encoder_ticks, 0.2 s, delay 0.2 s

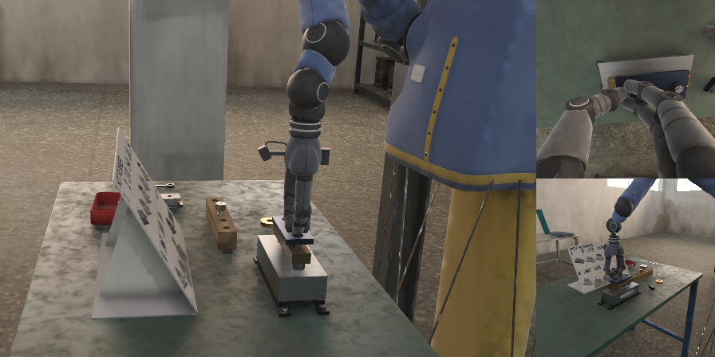R joints 129 -17 -132 98 -32 30 -44, 638 279 156, 0 0 -100, -34 -94 0, 0, tips 0 -9 175, 15 6 177, -15 3 176. Torso joints 725. Base. Camera 1184 1355 604, -39 -88 -29, -92 39 5
3516,1854,548,3158,1684,2393,1549,0,0,-9,175,15,6,177,-15,3,176,725,0,0,2048

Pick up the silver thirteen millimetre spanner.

3534,1837,527,3163,1722,2398,1087,0,0,-6,174,15,6,176,-15,5,176,725,0,0,2048
